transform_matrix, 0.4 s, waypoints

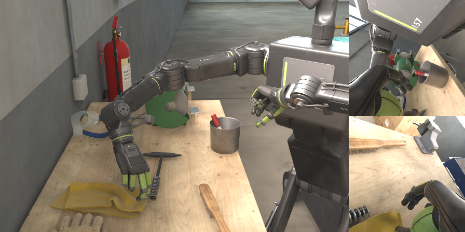R 630 -201 66, 11 -1 -99, 18 98 1, 38, tips 15 21 125, 24 74 126, 6 74 125, -10 40 64, -21 39 58. L 271 -56 217, 11 -56 -82, 70 63 -33, 34, tips 16 -22 125, 24 -71 126, 6 -71 125, -10 -40 66, -22 -39 60. Camera 1171 486 648, -66 -65 -38, -70 71 -2
right matrix: -0.978 0.177 0.111 0.630 0.176 0.984 -0.012 -0.201 -0.111 0.008 -0.994 0.066; gripper: 0.038; thumb: 0.015 0.021 0.125; index: 0.024 0.074 0.126; middle: 0.006 0.074 0.125; ring: -0.010 0.040 0.064; little: -0.021 0.039 0.058
left matrix: -0.708 0.697 0.114 0.271 0.536 0.635 -0.556 -0.056 -0.460 -0.332 -0.823 0.217; gripper: 0.034; thumb: 0.016 -0.022 0.125; index: 0.024 -0.071 0.126; middle: 0.006 -0.071 0.125; ring: -0.010 -0.040 0.066; little: -0.022 -0.039 0.060

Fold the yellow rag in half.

right matrix: -0.795 0.602 0.073 0.650 0.605 0.795 0.033 -0.240 -0.038 0.070 -0.997 0.092; gripper: 0.024; thumb: 0.015 0.031 0.124; index: 0.024 0.065 0.125; middle: 0.006 0.065 0.125; ring: -0.010 0.040 0.066; little: -0.021 0.039 0.060
left matrix: -0.708 0.697 0.114 0.270 0.537 0.635 -0.555 -0.056 -0.460 -0.332 -0.824 0.218; index: 0.024 -0.072 0.126; middle: 0.006 -0.072 0.125; little: -0.021 -0.039 0.060
